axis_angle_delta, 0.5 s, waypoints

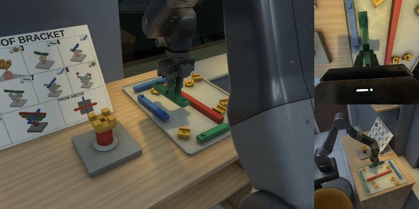R 543 -180 92, 0 0 -100, 11 -99 0, 19. Base. Camera 49 217 488, 68 -46 -57, -55 -84 2

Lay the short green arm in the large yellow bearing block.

position: -0.7 8.0 5.8; rotation: 0.00 0.01 1.00 34.3; gripper: 1.0
base: 0.0 0.0 0.0
